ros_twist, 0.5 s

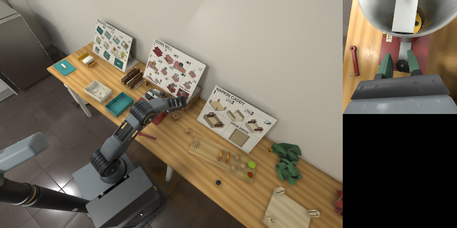R 232 -479 100, 59 35 -73, 51 -86 0, 35. Base. Camera -312 -67 1121, 39 -36 -85, -62 -79 5

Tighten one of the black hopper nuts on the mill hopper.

twist: {linear: {x: 0.000, y: -0.010, z: 0.001}, angular: {x: 0.00, y: 0.00, z: 0.00}}
gripper: {position: 0.035}
cmd_vel: {linear: {x: 0.000, y: 0.000}, angular: {z: -0.002}}
